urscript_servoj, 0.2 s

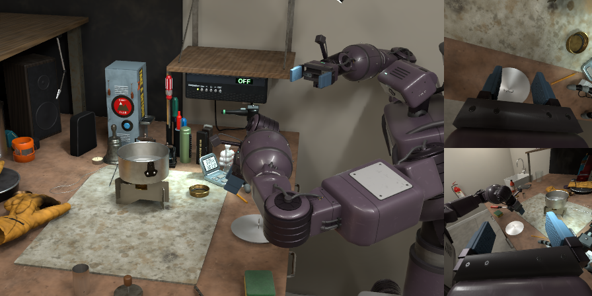R joints -29 95 64 144 -40 10 -29, 449 -215 355, 54 84 -7, 84 -54 -1, 94. L joints 84 53 -53 118 -119 99 81, 627 111 138, 43 3 -90, 8 -100 0, 56. Torso joints 178. Camera 456 1492 805, 13 -92 -38, -99 -16 3
servoj([-0.4999, 1.6593, 1.1175, 2.5096, -0.7020, 0.1765, -0.4996]) # right
rq_move(0) # right
servoj([1.4654, 0.9285, -0.9212, 2.0671, -2.0690, 1.7351, 1.4059]) # left
rq_move(103) # left
set_torso([0.178])

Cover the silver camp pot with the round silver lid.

servoj([-0.5020, 1.6602, 1.1193, 2.5096, -0.7034, 0.1753, -0.4981]) # right
servoj([1.3894, 0.9454, -0.9509, 2.2214, -2.1321, 1.7607, 1.5317]) # left
